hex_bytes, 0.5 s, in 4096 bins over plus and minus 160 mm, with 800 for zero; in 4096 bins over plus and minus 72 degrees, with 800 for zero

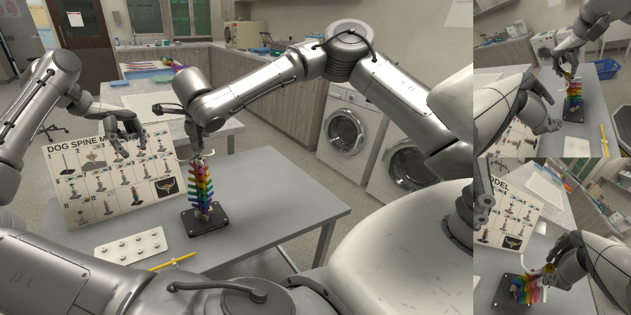R -122 343 628, 1 100 -1, -11 1 99, 22, tips 15 31 134, 26 71 135, 6 67 134, -11 47 60. L -280 308 562, 28 94 -19, -56 0 -83, 21, tips 14 -24 134, 17 -76 136, 7 -47 80, -11 -43 71. Base. Camera 1394, 0 51 86, 100 0 0

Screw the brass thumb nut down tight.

8007F97FA7F87FB16BCC17FE7F07FF8017FA8007FE8278048008008008018057FF800800800CBD800800800800800800800800800800800800800800800
